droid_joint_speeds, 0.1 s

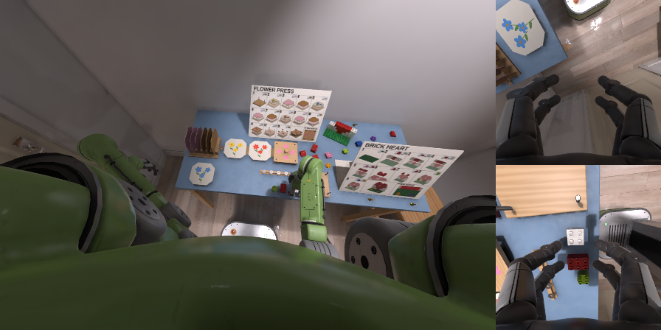R joints 1 -29 39 81 145 111 -34, 368 -202 840, 0 1 -100, -100 6 0, 48, tips 18 -32 147, 18 32 147, -18 31 147, -18 -32 147. L joints 53 -28 64 75 58 -146 -21, 290 474 991, -1 0 -100, -89 45 0, 58, tips 19 37 146, 18 -37 147, -18 -37 147, -18 37 146. Torso joints 842. Base. Camera 91 7 1666, 42 4 -91, 11 -99 0

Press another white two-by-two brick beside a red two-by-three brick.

[0.00, 0.21, -0.20, -0.21, 0.15, -0.30, 0.14, 0.62, 0.000, 0.000, 0.000, 0.000, 0.000, 0.000, 0.000, 0.000, 0.000, 0.000, 0.000, 0.000, 0.00, 0.00, 0.00, 0.00, 0.00, 0.00, 0.00, 0.54, 0.000, 0.000, 0.000, 0.000, 0.000, 0.000, 0.000, 0.000, 0.000, 0.000, 0.000, 0.000, 0.000, 0.000, 0.000, 0.00]
